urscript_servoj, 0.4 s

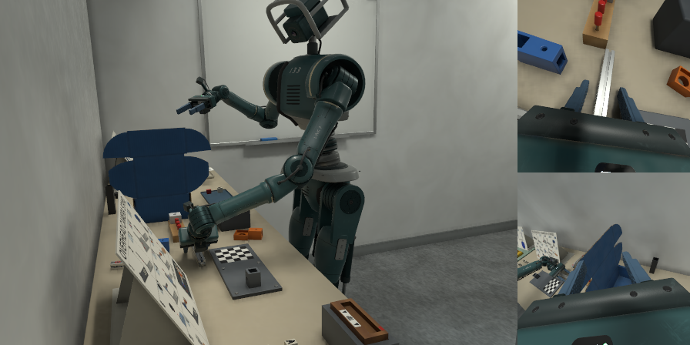R joints -15 57 27 133 79 -45 172, 445 -288 409, 81 51 -30, 53 -85 0, 66. L joints 33 18 -24 44 -102 77 -102, 507 157 16, -1 -74 -67, -100 1 0, 53. Torso joints 505. Base. Camera 688 1405 526, -30 -93 -22, -95 31 -3
servoj([-0.2592, 0.9955, 0.4665, 2.3144, 1.3791, -0.7852, 3.0048]) # right
rq_move(103) # right
servoj([0.5789, 0.3089, -0.4143, 0.7638, -1.7776, 1.3411, -1.7801]) # left
rq_move(133) # left
set_torso([0.505])
set_base([0.000, 0.000, 0.0000])

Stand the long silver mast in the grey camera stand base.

servoj([-0.2522, 1.0006, 0.4580, 2.3090, 1.3786, -0.7829, 3.0073]) # right
servoj([0.5841, 0.3017, -0.4211, 0.7472, -1.7838, 1.3355, -1.7851]) # left
rq_move(234) # left
set_base([0.000, 0.000, 0.0003])
